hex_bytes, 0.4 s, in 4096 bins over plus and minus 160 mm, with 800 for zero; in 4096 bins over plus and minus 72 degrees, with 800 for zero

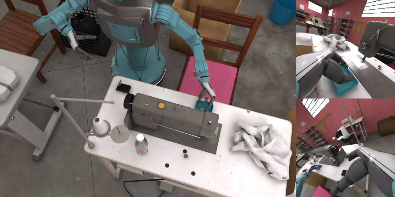R -328 1177 866, 92 40 -4, -13 22 -97, 96, tips 15 -12 123, 21 106 124, 4 106 125. L 267 1404 615, -43 49 -76, -86 4 51, 15, tips 16 -26 125, 15 -68 126, 7 -45 66. Camera 2204, -2 90 43, 100 3 0

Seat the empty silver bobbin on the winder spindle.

800800800800800800000800800800800800800800800800A489A4A688D88C08EED7C7F18058008008008007F380E84C
